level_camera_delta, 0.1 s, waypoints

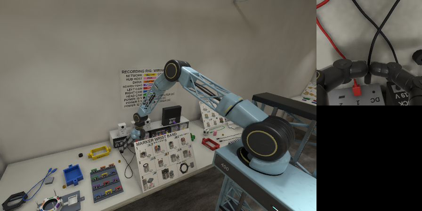R -144 792 1013, -14 99 5, -94 -12 -32, 0, tips 0 -14 158, 30 111 168, 0 10 160, -30 115 165. Base. Camera 1636, 2 39 92, 100 -5 0

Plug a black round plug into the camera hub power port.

R488509520491479495501t500503499i500494503m500495497r500498502 B500500500
